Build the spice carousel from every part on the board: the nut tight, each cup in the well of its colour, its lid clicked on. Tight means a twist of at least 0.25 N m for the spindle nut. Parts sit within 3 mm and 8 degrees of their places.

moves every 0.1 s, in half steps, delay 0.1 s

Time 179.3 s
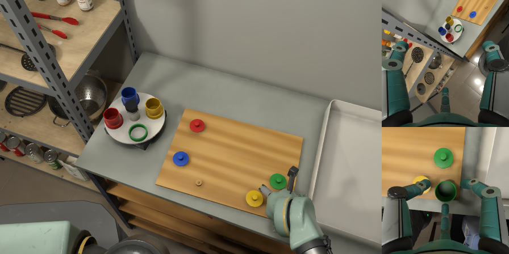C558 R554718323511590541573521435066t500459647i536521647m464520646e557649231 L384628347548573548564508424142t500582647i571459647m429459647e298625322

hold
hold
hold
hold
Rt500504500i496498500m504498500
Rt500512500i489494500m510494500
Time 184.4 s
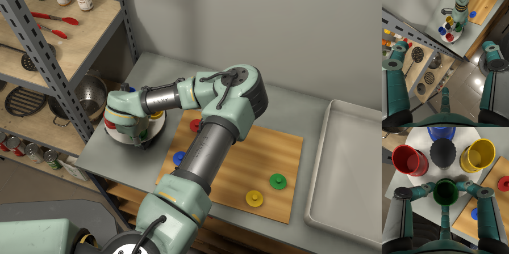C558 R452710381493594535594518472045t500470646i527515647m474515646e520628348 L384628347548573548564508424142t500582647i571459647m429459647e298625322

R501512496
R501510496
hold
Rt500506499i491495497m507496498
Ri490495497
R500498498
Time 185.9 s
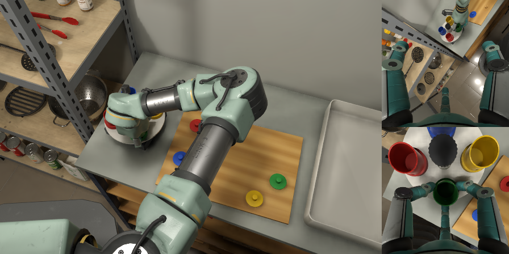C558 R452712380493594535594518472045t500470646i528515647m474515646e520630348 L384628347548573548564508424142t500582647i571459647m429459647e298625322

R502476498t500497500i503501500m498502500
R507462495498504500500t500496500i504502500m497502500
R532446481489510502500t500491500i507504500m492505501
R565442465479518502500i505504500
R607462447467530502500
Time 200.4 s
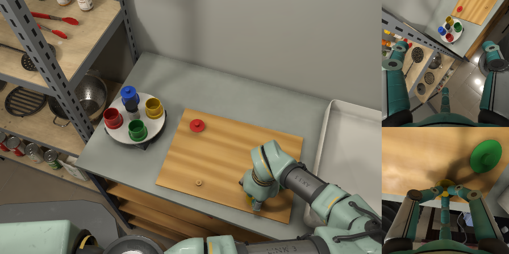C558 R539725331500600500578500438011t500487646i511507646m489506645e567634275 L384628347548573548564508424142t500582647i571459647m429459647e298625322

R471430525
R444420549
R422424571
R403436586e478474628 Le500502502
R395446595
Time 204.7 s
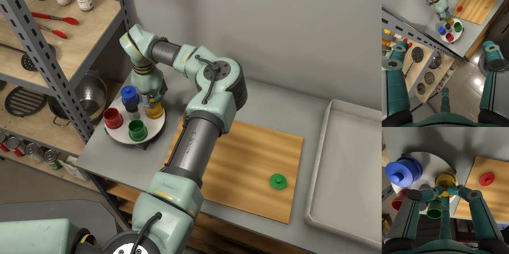C558 R463705402501600500578499438010t500487646i511507646m489507646e511628353 L384628347548573548564508424142t500582647i571459647m429459647e298625322

hold
R500498500500500500500
R502496498
hold
hold
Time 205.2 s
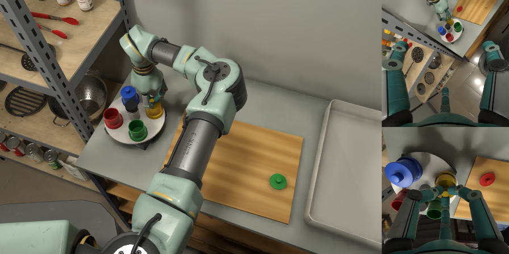C558 R463705402501600500578500438010t500487646i511507646m489507646e511629353 L384628347548573548564508424142t500582647i571459647m429459647e298625322

hold
hold
Rt500509496i489492493m511494494
R501498496t500504498i494496497m505497497
Rt500499500i500501500m500501500
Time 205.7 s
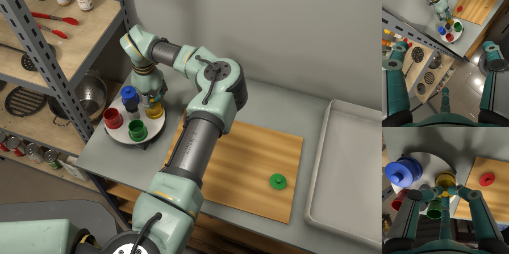C558 R463705402501600500578500438011t500487646i512507646m489507646e511629353 L384628347548573548564508424142t500582647i571459647m429459647e298625322

R501494496t500498500i501501500m499501500
R500490498t500497500i502501500m498501500
R500480498t500497500i503502500m497502500
R505466497t500492500i507504500m493504500
R522450492i507504500m493504500
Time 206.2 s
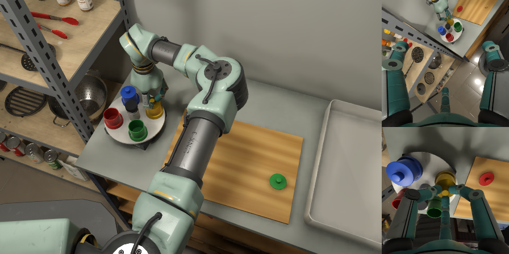C558 R463704402501600500578500438018t500483646i515509646m486508646e512628353 L384628347548573548564508424142t500582647i571459647m429459647e298625322

R547440486
R588454477t500498501m497502501
R622478467m498501501
R643516463t500499500
R643544461500500502500
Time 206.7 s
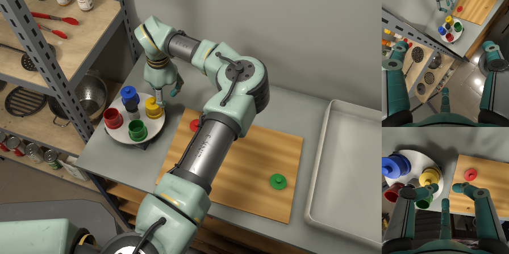C558 R477696398501600500578500438032t500476647i521512646m479512647e521622348 L383628347548573548564508424142t500582647i571459647m429459647e298625322

R620572467
R590588474
R554586483
R528572491
R511544496
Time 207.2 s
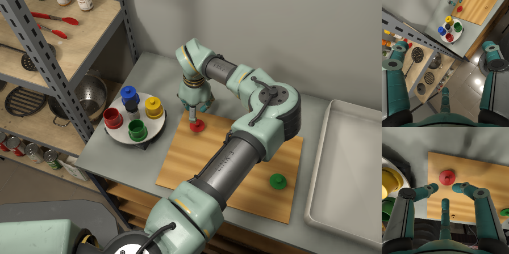C558 R497711394500600500579500438033t500476646i521512646m479512647e536629338 L384628347548573548564508424142t500582647i571459647m429459647e298625322

R503522496
hold
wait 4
R498496498
R496496497
hold
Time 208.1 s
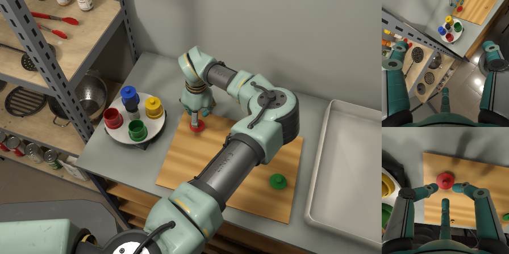C558 R498715393500600500578500438033t500476646i521512646m479512647e536633338 L384628347548573548564508424142t500582647i571459647m429459647e298625322

hold
hold
R500508498
R500522498
R500538498
R500548498
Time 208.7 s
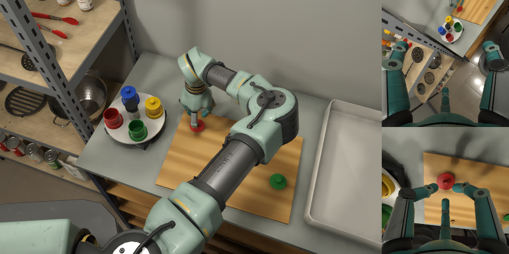C558 R498716393500600500578500438033t500476646i521512646m479512647e535633338 L384628347548573548564508424142t500582647i571459647m429459647e298625322

R502546498
R500538498
R500522498
hold
hold
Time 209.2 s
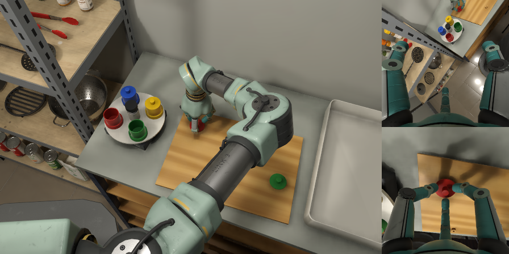C558 R498725393500600500578500438033t500476646i521512646m479512647e534638339 L384628347548573548564508424142t500582647i571459647m429459647e298625322

hold
hold
Rt500508500i494496500m507495500
Rt500511500i490494500m510494500
Rt500511500
Rt500503499i495497498m505497498
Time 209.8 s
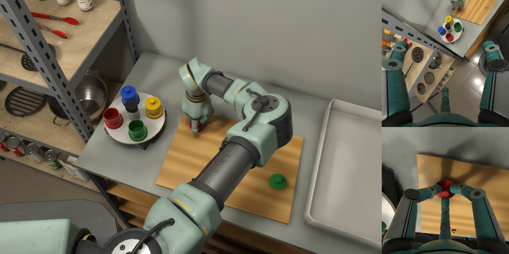C558 R498725393500600500578500438018t500484646i515509647m485508647e534639339 L384628347548573548564508424142t500582647i571459647m429459647e298625322

Rt500502500i498499500m503498499
Rt500503498i496497498m505497497
Rt500508497i491495496m510495495
Rt500511495i486492492m514492492
R500488498
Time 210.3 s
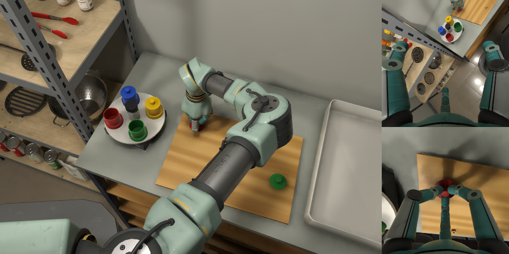C558 R498725393500600500578500438011t500487646i512507646m488507646e534639339 L384628347548573548564508424142t500582647i571459647m429459647e298625322

R500474498
R496446497498498500500
R492412497
R474388497498494500500
R448378497500492500500
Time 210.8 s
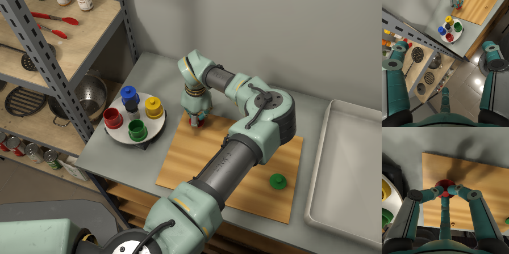C558 R497717393500600500579500439010t500487646i512507646m489506646e535635338 L384628347548573548564508424142t500582647i571459647m429459647e298625322

R418386495500488500500
R389402496500486500500
R369424496500484498500
R356444496500484498500
R350460495500482500500
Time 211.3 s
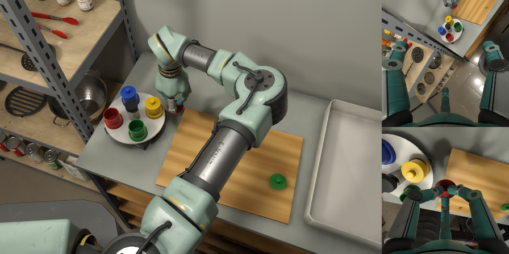C558 R479697393500600500584500446010t500487646i512507646m489506646e529624343 L384628347548573548564508424142t500582647i571459647m429459647e298625322

R348470495500482500500
R347480494498482500500
R347486494500484500500
R351502493500486502500
R361522493500488502500
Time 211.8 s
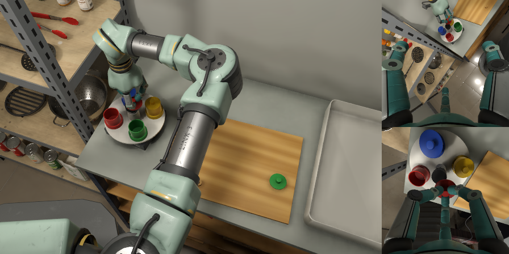C558 R448692393501600500590499456010t500487646i512507646m489506646e508620354 L384628347548573548564508424142t500582647i571459647m429459647e299625322

R391540494
R434550496
R470546497
R492530497502498500500m512493493
hold
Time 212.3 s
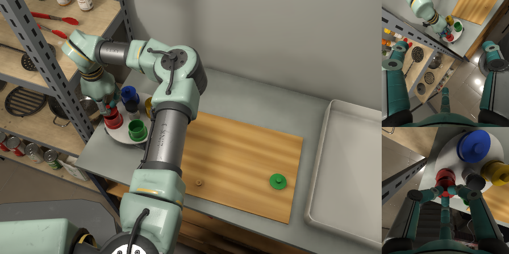C558 R431700392500600499592499460010t500487646i512507646m489506646e491626359 L383628347548573548564508424142t500582647i571459647m429459647e299625322

hold
hold
hold
hold
hold
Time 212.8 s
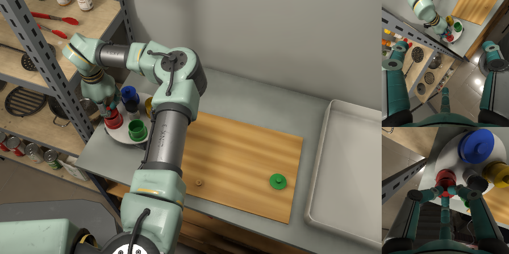C558 R431702392501600500592499461010t500487646i512507646m489506646e491627359 L383628347548573548564508424142t500582647i571459647m429459647e298625322

R506496499
hold
hold
hold
R503498496
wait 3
R502502498
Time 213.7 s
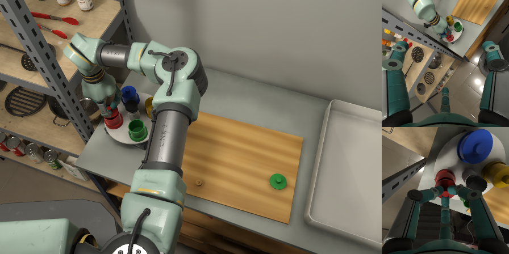C558 R432702392501600500592499461010t500487646i512507646m489506646e491627359 L383628347548573548564508424142t500582647i571459647m429459647e298625322

R502506498502500502500
R500510498m512494494
R501512496
R501512496
R503514496
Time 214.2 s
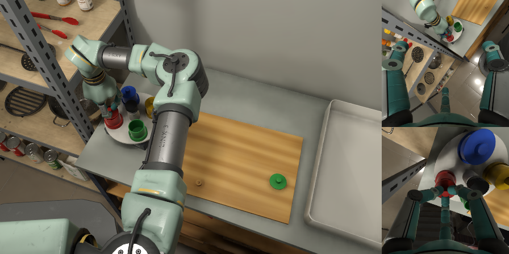C558 R431703392500600500592500461010t500487646i512507646m489507646e492628359 L383628347548573548564508424142t500582647i571459647m429459647e298625322

R502514498
R502514498
R502514498
R502516498
R502516498
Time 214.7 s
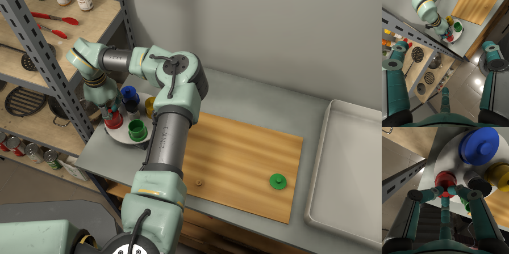C558 R431705392499600501592501461010t500488646i512507646m489507646e492629359 L383628346548573548564508424142t500582647i571459647m429459647e298625322

R502496498
hold
hold
hold
hold
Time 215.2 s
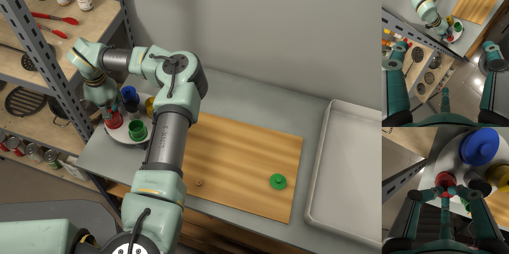C558 R431705393500600500592500461010t500488646i512507646m489507646e492629359 L383628347548573548564508424142t500582647i571459647m429459647e298625322

hold
Rt500505497i493496496m506497497
R503496496t500501500i499500500m501500500
R503494496t500499500i501501500m499501500
R502490498t500497500i502501500m498501500
R502478498t500496499i503502499m497502499
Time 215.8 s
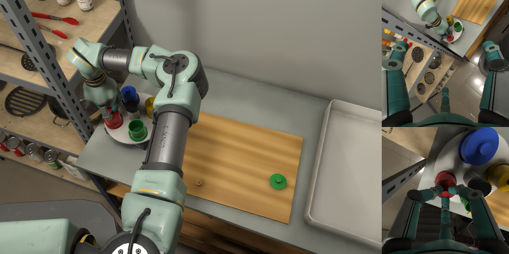C558 R431705392500600500592500461014t500486646i513508647m487508647e492629359 L383628347548573548564508424142t500582647i571459647m429459647e298625322

R507464495502500500500t500492500i507504500m492504500
R533450484508500501500t500492500i507504500m492504500
R566444472515500505500t500494501
R606454456531500506500
R632470445545500508500
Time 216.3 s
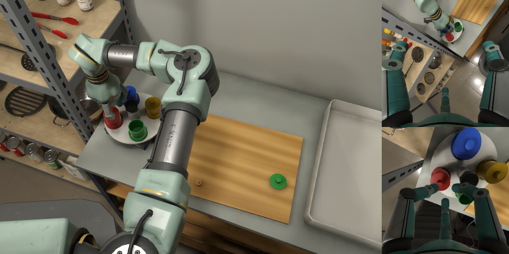C558 R437697390499600505592503461031t500477646i520512646m479512646e498624357 L383628347548573548564508424142t500582647i571459647m429459647e298625322

R650490434556500506500t500499500
R658502427560500503500
R660510424552502495500
R658514425536502490500
R658516427517504485500
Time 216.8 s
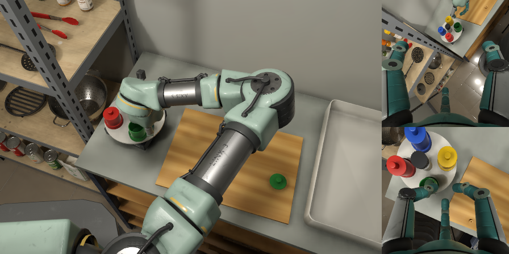C558 R468696379498591541592518465033t500475646i521512646m479512646e532623341 L384628347548573548564508424142t500582647i571459647m429459647e298625322

R661516432504504480500
R663518432494504479500
R663518434488504479500
R663518432485506481500
R663518432485506481500
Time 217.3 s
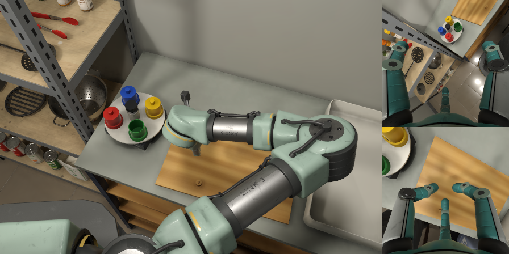C558 R500700366510590542592507463033t500475646i521512646m479512646e554625317 L384628347548573548564508424142t500582647i571459647m429459647e298625322

R665518435478504488500
R665518435469504494500
R666520437456502508500
R664524439450502519500
R655530443453500526500
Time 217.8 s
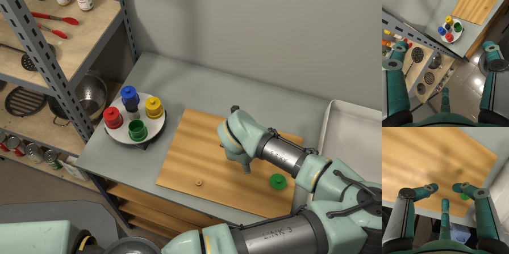C558 R534705353515596523592495460033t500475646i521512646m479512646e565630288 L384628347548573548564508424142t500582647i571459647m429459647e298625322

R642536447460500527500
R610542457474498522500
R573544471
R538534483
R516518491498500500500
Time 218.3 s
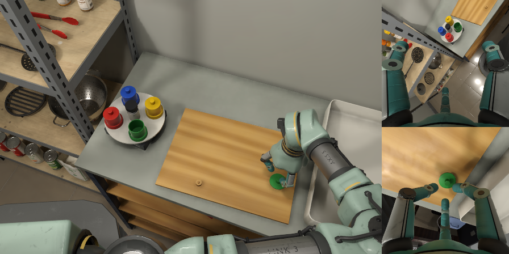C558 R557713344500600501592501461033t500475646i521512646m479512646e567632277 L384628347548573548564508424142t500582647i571459647m429459647e298625322

hold
hold
hold
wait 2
R496496499
R492496499
